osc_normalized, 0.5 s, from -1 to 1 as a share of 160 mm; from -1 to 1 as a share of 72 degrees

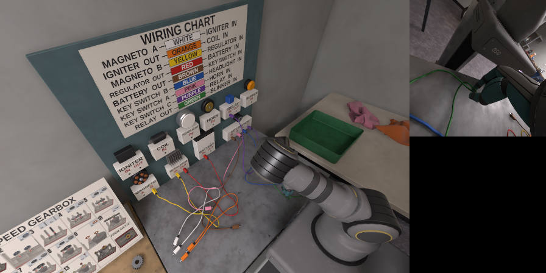R 270 -69 60, 0 0 -100, -87 50 0, 0, tips 12 31 104, 15 47 105, 5 37 58. Base. Camera 125 401 800, 60 -40 -69, -62 -78 -8

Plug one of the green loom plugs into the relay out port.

[0.002, -0.001, 0.017, 0.000, 0.000, 0.000, 0.70, -0.001, -0.003, 0.001, -0.003, -0.014, -0.006, 0.000, 0.003, 0.006, 0.000, 0.000, 0.000]
